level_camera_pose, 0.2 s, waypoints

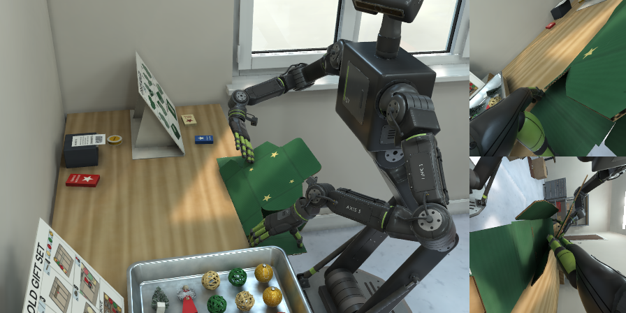R 4 935 1587, -50 72 -48, 58 -13 -80, 30, tips 56 104 74, 27 144 96, 4 153 102, -18 145 97, -40 123 85. L 141 982 1185, -1 100 5, 100 2 -9, 96, tips 13 22 117, 21 -115 119, 4 -114 121, -13 -116 116, -28 -113 96. Base. Camera 1791, 1 51 86, 100 -2 0
R501734647450572452558487420030t500500500i500500500m500500500r500500500l500500500 L535746546499600505600502491096t500500500i500500500m500500500r500500500l500500500 B500500500

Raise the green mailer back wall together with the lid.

R501734647450572452558488420028t499501500i507498502 L537750545501600505600499494096t507485505i500500501m496519504
